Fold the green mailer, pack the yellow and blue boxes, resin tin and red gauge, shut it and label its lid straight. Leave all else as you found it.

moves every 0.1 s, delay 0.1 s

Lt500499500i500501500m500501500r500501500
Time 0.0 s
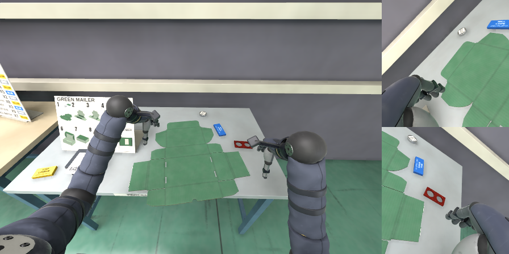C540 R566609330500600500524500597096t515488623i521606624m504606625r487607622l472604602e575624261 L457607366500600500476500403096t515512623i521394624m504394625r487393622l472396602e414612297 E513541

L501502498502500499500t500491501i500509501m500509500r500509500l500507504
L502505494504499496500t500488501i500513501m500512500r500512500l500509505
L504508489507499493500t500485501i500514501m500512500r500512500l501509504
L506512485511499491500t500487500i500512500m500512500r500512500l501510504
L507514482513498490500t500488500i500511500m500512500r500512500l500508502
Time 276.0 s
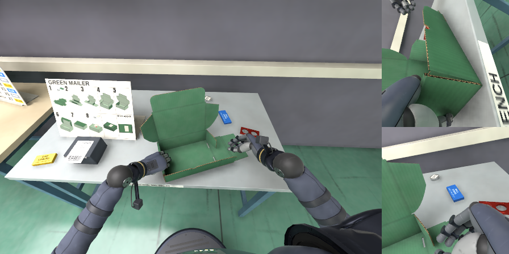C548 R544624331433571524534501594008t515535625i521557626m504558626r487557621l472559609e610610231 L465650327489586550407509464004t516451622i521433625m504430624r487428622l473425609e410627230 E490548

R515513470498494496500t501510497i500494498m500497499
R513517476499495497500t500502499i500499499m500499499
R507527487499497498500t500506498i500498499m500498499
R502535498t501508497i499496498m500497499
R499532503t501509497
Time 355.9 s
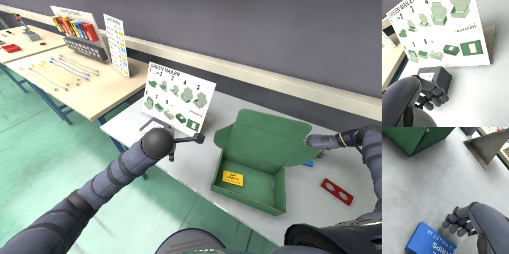C548 R638651340502600507405500532064t515507624i521586626m504586626r488587622l473589609e622594266 L481617326500600500514500401062t515492624i521415626m504415625r487414622l472412609e421613278 E490548

hold
hold
Rt500505500i500497500m500496500r500496500l500497500
Rt500506500i500496500m500495500r500495500
R500500500t500506500m500495500r500495500l500496500
Rt500505500i500496500m500495500r500495500l499496500
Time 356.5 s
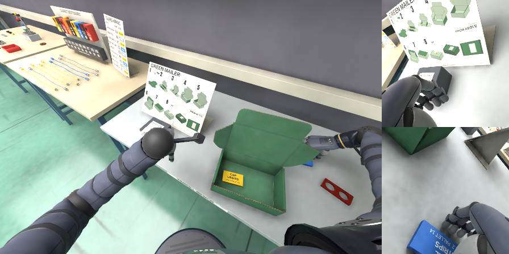C548 R638651340502600507405499532057t515511624i521585626m504582626r488583622l473586609e622594266 L481617326500600500514500401062t515492624i521415626m504415625r487414622l472412609e421613278 E490548

Rt500504500i500496500m500495500r500495500l499496500
Rt500504500i500495500m500494500r500495500l500496500
Rt500504500i500495500m500494500r500495500l500496500
Rt500504500i500495500m500494500r500495500l500496500
Rt500499500i500495500m500499500r500495500l500496500
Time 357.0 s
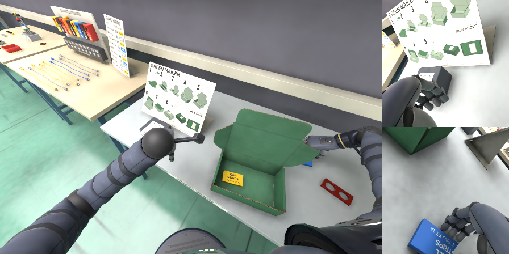C548 R638651340502600507405500532046t515517624i521580626m504575626r488576622l473579609e622594266 L481617326500600500514500401062t515492624i521415626m504415625r487414622l472412609e421613278 E490548

Ri500495500r500495500l500496500
Ri500494500r500499500l500496500
Ri500494500l500496500
Ri500494500l500496500
Ri500493500l500495500
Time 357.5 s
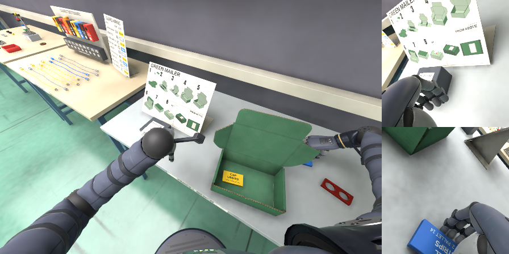C548 R638651340502600507405500532044t515515624i521573626m504574626r488573622l473573609e622594266 L481617326500600500514500401062t515492624i521415626m504415625r487414622l472412609e421613278 E490548

Rt500506499i500497499m500498499r500499500l500497500
R500499500t501513499i500495499m500496499r500498500
R500490499t501518498i499493498m500495499r500498499
R499479496t501515498r500498499
R498469487t501515498i499490498m500494499r500498499l500498500
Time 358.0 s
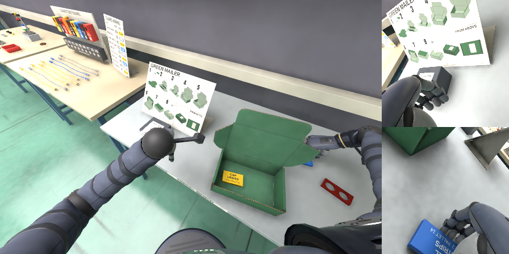C548 R638648339502600507405500532040t515517624i521573626m504573625r488571621l473569609e623592264 L481617326500600500514500401062t515492624i521415626m504415625r487414622l472412609e421613277 E490548

R496464477500502500500r500499500
R494467467499503500500
R492472460499503500500t501515497i500489497m501498499
R489477457500503501500
R486482456500502501500
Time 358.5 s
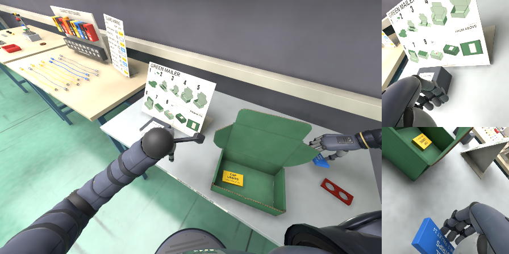C548 R635631323503600507407501536037t515519624i521572625m504570625r488570621l473568609e625593242 L481617326500600500514500401062t515492624i521415626m504415625r487414622l472412609e421613278 E490548

R482488455
R479492455e488507456
R478495455e488500454
R476496457e484503457
R472497464e480507465
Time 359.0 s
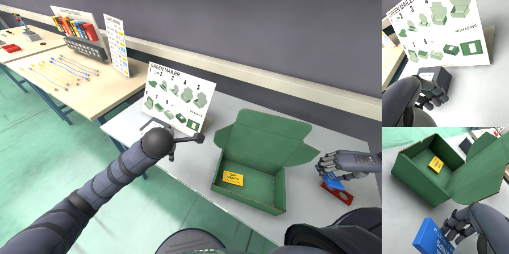C548 R625626299503600507407501537037t515519624i521573625m504571625r488570621l473568609e618597218 L481617326500600500514500401062t515492624i521415626m504415625r487414622l472412609e421613278 E490548

R467499474
R460500488
R458501499
R472500503
hold
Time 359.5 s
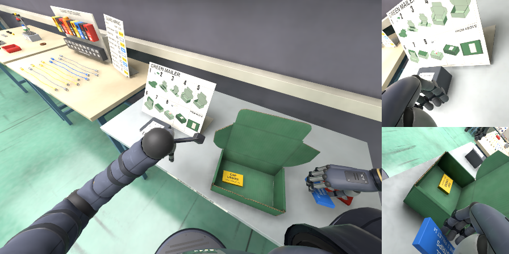C548 R605625291503600507407501537037t515519624i521573625m504571625r488570621l473568609e610601210 L481617326500600500514500401062t515492624i521415626m504415625r487414622l472412609e421613277 E490548

hold
hold
R492494501
R483488504
R473485508
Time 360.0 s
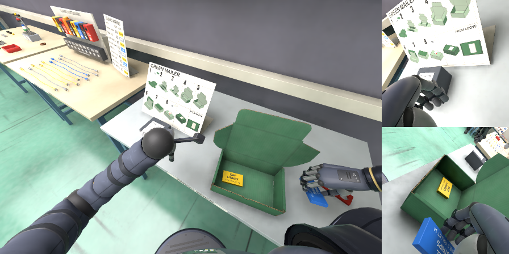C548 R602623291502600507407500537037t515519624i521573625m504571625r488570621l473568609e611601211 L481617326500600500514500401062t515492624i521415626m504415625r487414622l472412609e421613277 E490548

R465487511
R460493515500501500500
R458498517
R457502518
R459505518500500501500
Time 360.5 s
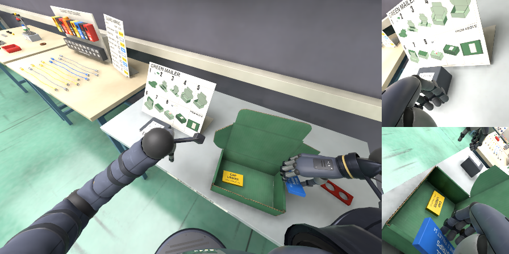C548 R580620300503600506407501538037t515519624i521573625m504571625r488570621l473568609e615602220 L481617326500600500514500401062t515492624i521415626m504415625r487414622l472412609e421613277 E490548

R467515517498500502500
R477527514495501503500
R487538510494502503500
R494542507494502503500
R498537503495502503500
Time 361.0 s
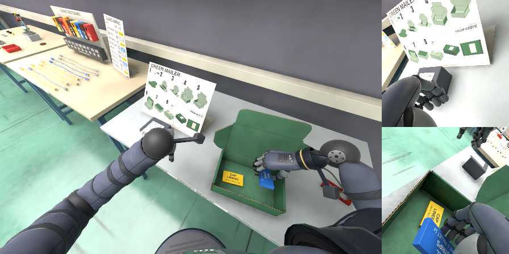C548 R568633306500600498408501539037t515519624i521573625m504571625r488570621l473568609e615604228 L481617326500600500514500401062t515492624i521415626m504415625r487414622l472412609e421613277 E490548

R500526501497502502500t502513497i500489498m499497499r500499500
R500514500
R500504500500500500500
hold
hold
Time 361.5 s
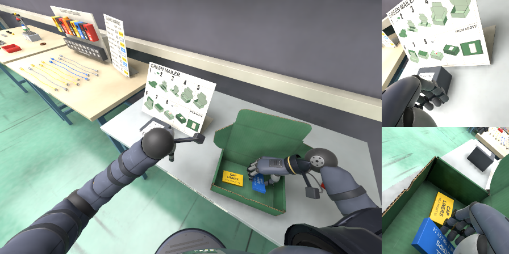C548 R568642306497600494409500541037t515519624i522573625m503570625r488569621l473568609e614606228 L481617326500600500514500401062t515492624i521415626m504415625r487414622l472412609e421613277 E490548

hold
R500502500
R500505500
R500506500
R500506500
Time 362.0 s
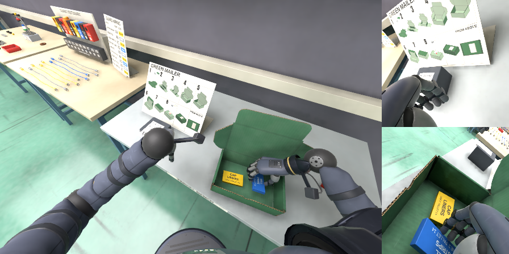C548 R568644307497600494409500541038t515519624i522572625m503570624r488569621l473568609e613606228 L481617326500600500514500401062t515492624i521415626m504415625r487414622l472412609e421613277 E490548

R500506500
R500506500
R500505500t500506500i500496500m501497500r500499500l500497500
R500499500t498495503i500502502m501498501r500497500l500496500
Rt498496503i500501502m500498501r500496500l500495500
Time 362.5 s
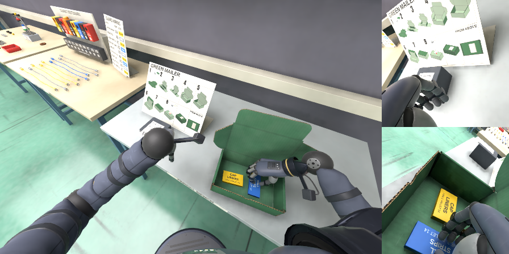C548 R568646306497600494409500541017t516532623i521562624m504566624r488568621l473565609e613607227 L481617326500600500514500401062t515492624i521415626m504415625r487414622l472412609e421613277 E490548

Rt499499502i500499501m500497501r500496500l500495500
Rt500504500i500496500m500496500r500496500l500495500
Rt500505500i500495500m500495500r500496500l500494500
Rt500505500i500495500m500495500r500496500l500494500
Rt500504500i500495500m500496500r500496500l500494500
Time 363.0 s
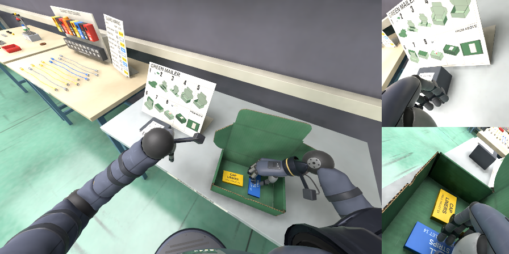C548 R568646306497600494409500541011t515533624i521558625m504560625r488561621l473556610e613607227 L481617326500600500514500401062t515492624i521415626m504415625r487414622l472412609e421613277 E490548

Rt500504500i500495500m500495500r500496500
Rt500504500i500495500m500495500r500496500
Rt500504500i500495500m500495500r500496500
R500499500t500497500i500503500m500504500r500503500l500506500
R499490499502499499500t500488500i500514500m500512500r500512500l499514500
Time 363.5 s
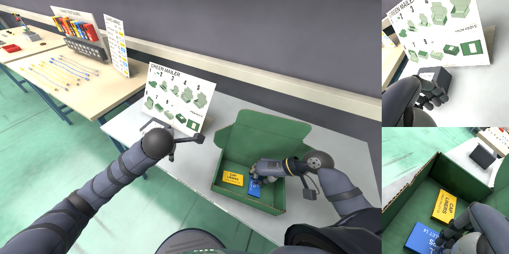C548 R568646306497600494409500541000t515538624i521552626m504555625r488557621l473554609e613607227 L481617326500600500514500401062t515492624i521415626m504415625r487414622l472412609e421613277 E490548

R499479498504499498500t500479500i500522500m500520500r500516500l499520500
R500468497506499497500t500475500i500526500m500520500r500519501l500523501
R503462495507498497500t500474500i500528500m500521501r500521501l499524499
R513466491506498498500i500519499m500518500r500516501l500519497
R524476487504499498500m500513499r500513499l501511497
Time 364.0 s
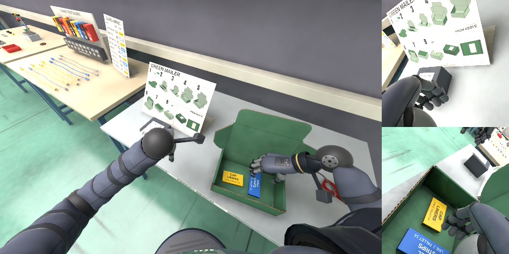C548 R571629304502600505408500538069t515504625i521590626m504586626r488586623l471589609e616602224 L481617326500600500514500401062t515492624i521415626m504415625r487414622l472412609e421613277 E490548

R535486483502499499500m500506499
R542492480m500502500
R545495480499501500500l500501500
R546496481499502500500l500500501
R547498484498505500500l499500500
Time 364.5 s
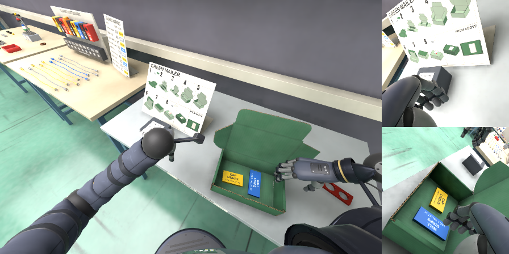C548 R595624294502600507408500540076t515501625i521592625m504592625r488593621l473594607e612599211 L481617326500600500514500401062t515492624i521415626m504415625r487414622l472412609e421613277 E490548

R548499487497508501500
R549500490497510501500l500501500
R548500493496512501500
R542501502496514501500
R535501512498515501500
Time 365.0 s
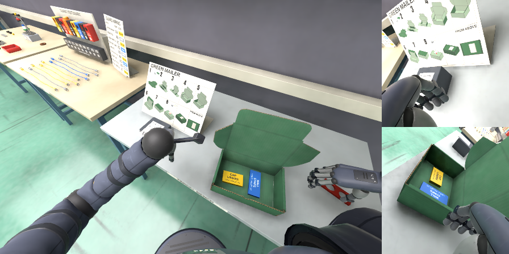C548 R619624291500600501419499559076t515501625i521592625m504592625r488593621l472594607e613596209 L481617326500600500514500401062t515492624i521415626m504415625r487414622l472412609e421613278 E490548

R528500522499515500500
R523500529499516499500
R520501532500516499500
R519501533500516500500
R519501533500517500500
